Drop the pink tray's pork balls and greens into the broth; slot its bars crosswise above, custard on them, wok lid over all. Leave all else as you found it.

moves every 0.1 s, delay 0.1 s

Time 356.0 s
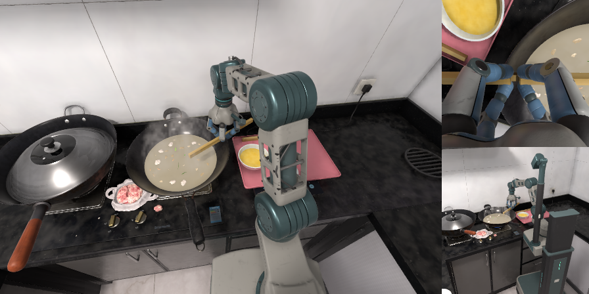C549 R500642388500600500400500508017t500483656i517500656m500518657r482500657e528555325 E502549

R446500482500487500500t500513494i480499489m499480489r522499488
R447500482500486501500
R448500483500486501500i480499489m499480489r522499488
R449499483500487500500i480499489m499480489r522499488
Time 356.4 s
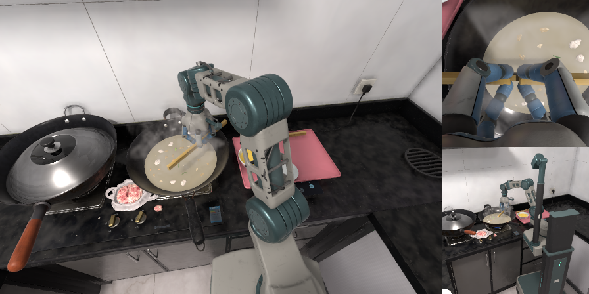C549 R476642380500600500401500488016t500483656i517500656m500518657r482500657e517556323 E502549

R455503484500489500500i480499489m499480489r522499488
R463508487500491501500i480499489m499480489r522499488
R479512493500495501500i480499489m499480489r522499488
R491513498500498500500i480499489m499480489r522499488
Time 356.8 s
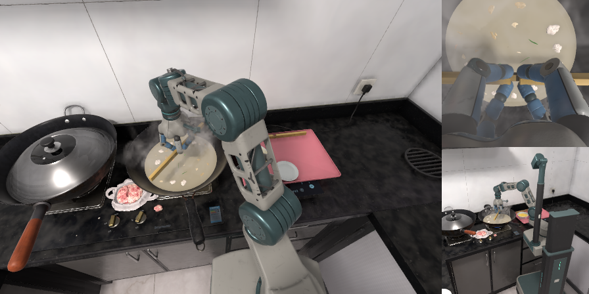C549 R458644374500600500404500473016t500483656i517500656m500518657r482500657e506559323 E502549

R498508499500499500500i480498489m499480489r522498487
Ri480498489m499480489r522498487
Ri480498489m499480489r522498487
Ri480498489m499480489r522498488
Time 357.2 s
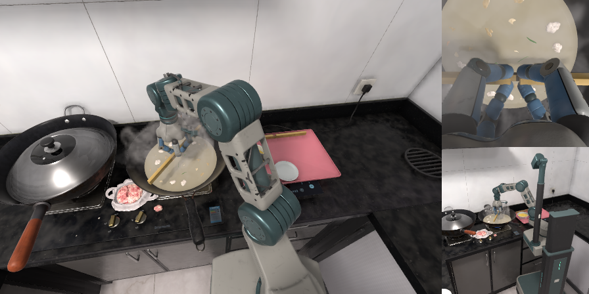C549 R457647374500600500404500472016t500483656i517500656m500518657r482500657e503560323 E502549

Ri480498489m499480489r522498488
Ri480498489m499480489r522498487
R501500500i480498489m499480489r522498487
Ri480498489m499480489r522498487
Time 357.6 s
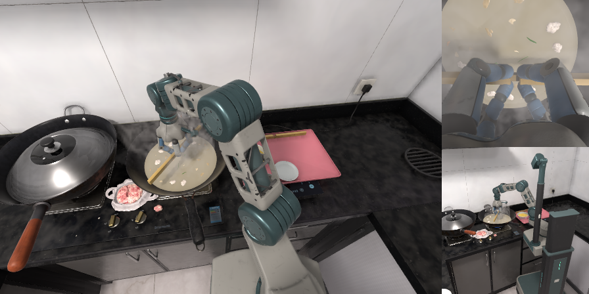C549 R457647374500600500404500472016t500483656i517500656m500518657r482500657e504560323 E502549

Ri480498489m499480489r522498487
Ri480498489m499480489r522498487
Ri480498489m499480489r522498487
Ri480498489m499480489r522498487
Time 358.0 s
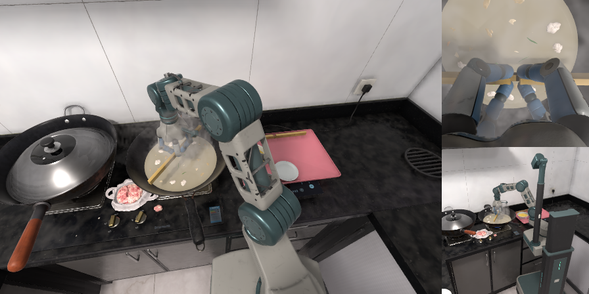C549 R457647374500600500404500472016t500483656i517500656m500518656r482500657e504560323 E502549

R500504503i480498489m499480489r522498487
R500511508i480498489m498480489r522498487
R500519511i480498489m498480489r522498487
R499526510i480498489m498480489r522498487
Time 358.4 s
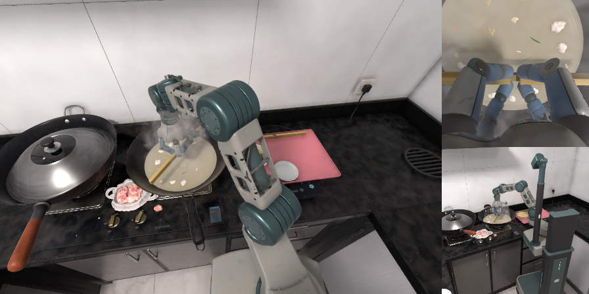C549 R457651376500600500404500472016t500483656i517500656m500518656r482500657e503561325 E502549

R499525506i480498489m498480489r522498487
R500519503i480498489m498480489r522498487
R501513501i480498489m498480489r522498487
R501508500i480498489m498480489r522498487
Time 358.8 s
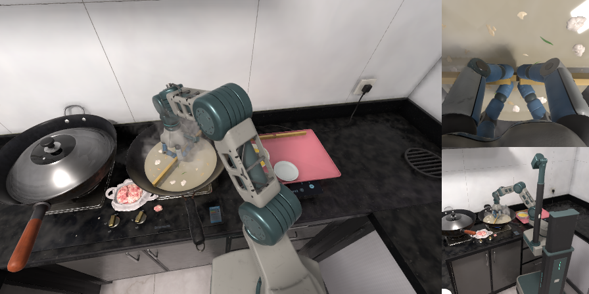C549 R457660378500600500404500472016t500483656i517500656m500518656r482500657e500565329 E502549

R500505500t500507497i490499495m499490495r512499494
Rt500499500i499500500m500501500r499500500
Rt500498500i502500500m500502500r498500500
Rt500496500i504500500m500504500r496500500
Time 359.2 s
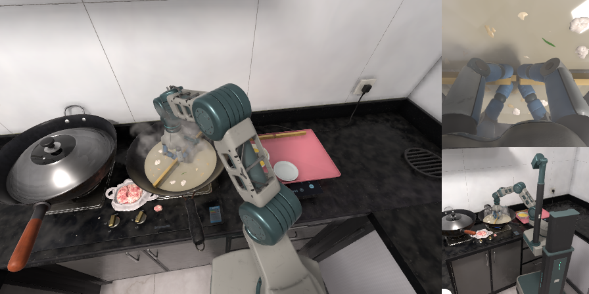C549 R457662378500600500404500472019t500482657i518500657m500520657r481500657e500565330 E502549

Rt500489500i511500500m500510500r490500500
Rt500487500i514500500m500513500r487500500
Rt500491500i510500500m500508500r491500500
Ri504500500r496500500
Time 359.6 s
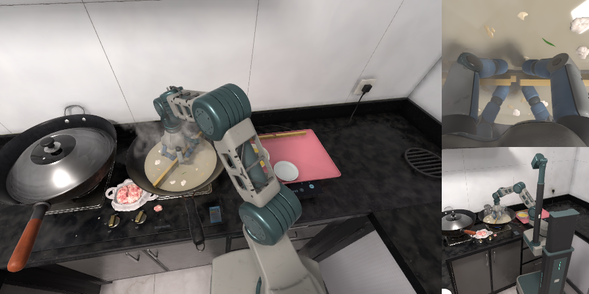C549 R457662378500600500404500472042t500470657i530500657m500531657r470500657e500566330 E502549

Rt500500501
hold
hold
hold
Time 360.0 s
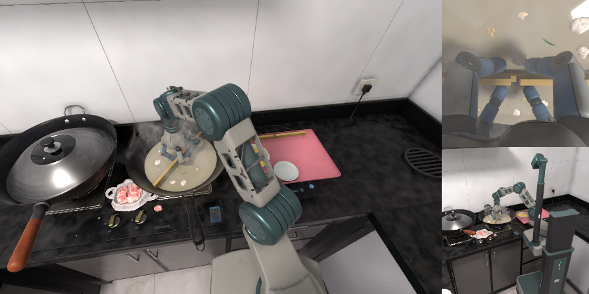C549 R457662378500600500404500472044t500468658i532500657m500532657r468500657e500566330 E502549

hold
hold
hold
hold
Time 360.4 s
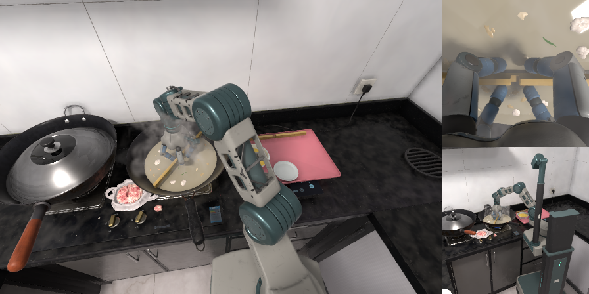C549 R457662378500600500404500472044t500468658i532500657m500532657r468500657e500566330 E502549

hold
hold
hold
R500493499
